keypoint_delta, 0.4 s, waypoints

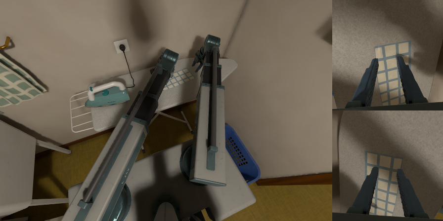R 193 671 701, -15 95 26, 44 30 -84, 36. L -14 671 592, -13 95 27, -44 -30 84, 36. Camera 1645, 0 87 49, 100 0 0

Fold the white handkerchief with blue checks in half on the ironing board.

R499460502502502497502501496 L498460501502502498502501497
